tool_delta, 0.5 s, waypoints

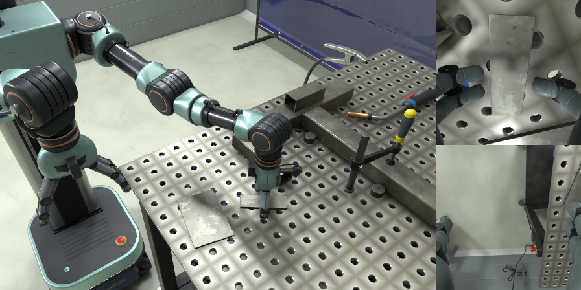R -244 529 414, 0 100 0, 83 0 56, 126, tips 0 -75 146, 12 74 147, -12 74 147. L 109 755 583, 0 100 0, -5 0 -100, 48, tips 0 33 130, 12 -32 130, -12 -32 130. Camera 763, 0 69 72, 100 1 0

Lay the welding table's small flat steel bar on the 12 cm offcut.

R500500500500500500500 L498499510500500500499t500500500i500500500m500500500
